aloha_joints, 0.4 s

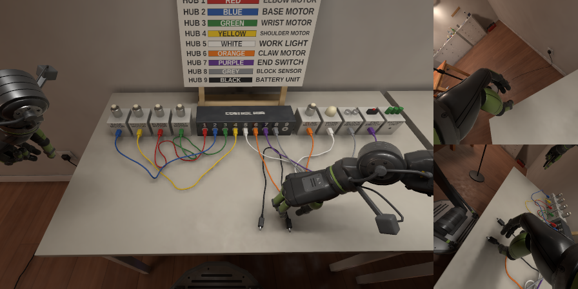R joints 100 74 -125 132 -78 40 137, 277 -186 48, -4 0 -100, 4 100 0, 22, tips 15 28 124, 24 66 125, 6 65 125, -10 40 66, -22 39 60. L joints 114 73 -119 121 -114 107 -45, 384 426 145, 4 0 -100, 0 -100 0, 23, tips 15 -28 124, 24 -66 125, 6 -66 125, -10 -40 66, -21 -39 60. Torso joints 387. Base. Head 0 52. Camera 96 0 549, 62 0 -79, 0 -100 0
[1.988, 1.270, -2.072, 2.110, -1.996, 1.865, -0.792, 0.24, 0.015, -0.028, 0.124, 0.024, -0.066, 0.125, 0.006, -0.066, 0.125, -0.010, -0.040, 0.066, -0.021, -0.039, 0.060, 1.746, 1.286, -2.190, 2.311, -1.360, 0.691, 2.384, 0.23, 0.015, 0.028, 0.124, 0.024, 0.066, 0.125, 0.006, 0.065, 0.125, -0.010, 0.040, 0.066, -0.022, 0.039, 0.060, 0.387, 0.000, 0.000, 0.000, 0.000, 0.906]

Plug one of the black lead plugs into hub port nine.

[1.988, 1.270, -2.072, 2.110, -1.997, 1.865, -0.792, 0.24, 0.015, -0.028, 0.124, 0.024, -0.066, 0.125, 0.006, -0.066, 0.125, -0.010, -0.040, 0.066, -0.021, -0.039, 0.060, 1.731, 1.281, -2.195, 2.307, -1.366, 0.680, 2.367, 0.23, 0.015, 0.028, 0.125, 0.024, 0.065, 0.125, 0.006, 0.065, 0.125, -0.010, 0.040, 0.066, -0.021, 0.039, 0.060, 0.387, 0.000, 0.000, 0.000, -0.001, 0.906]
